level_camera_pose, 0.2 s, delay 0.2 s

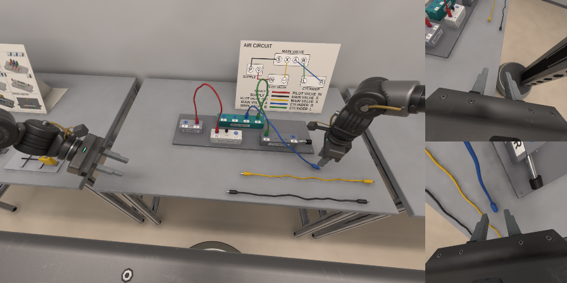R 406 591 344, 6 100 -3, 38 0 92, 34. L -280 503 265, 77 64 -6, -7 0 -100, 34. Base. Head 5 54. Camera 657, 0 81 58, 100 0 0
R601648336506600497538500592034 L430626316577564494493500400034 B500500500 E500500

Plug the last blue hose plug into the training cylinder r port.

R600657335506600498529500596034
